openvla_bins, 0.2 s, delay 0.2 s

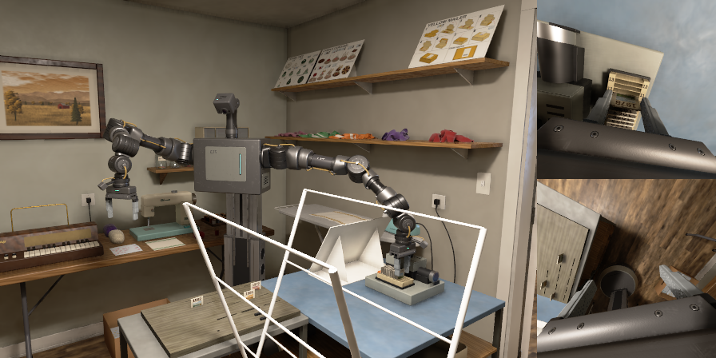R -588 148 1539, 0 99 14, -95 -4 30, 110. L 553 383 1583, 0 99 13, -83 7 -56, 49. Base. Camera 1502, 0 -99 -14

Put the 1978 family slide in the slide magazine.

128 128 128 128 128 128 255 128 131 128 128 128 128 105 128 128 128
